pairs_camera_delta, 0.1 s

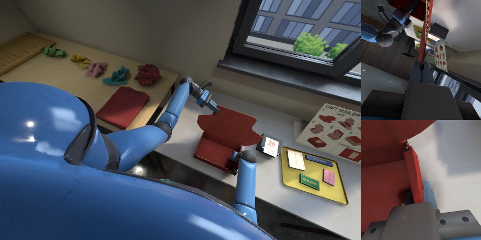R 357 252 881, 12 30 95, 91 35 -23, 13. L 207 -59 775, 77 63 11, 41 -62 68, 6. Base. Camera 1662, 0 -53 -85

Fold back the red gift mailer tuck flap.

R: position x=+1 y=+5 z=+9 rotation rx=-0.6 ry=+0.1 rz=+0.0 grip=-13 | L: position x=+0 y=+3 z=+0 rotation rx=+5.0 ry=+1.7 rz=-1.1 grip=-6 | base forward=+0 left=+0 turn_left=+0.0
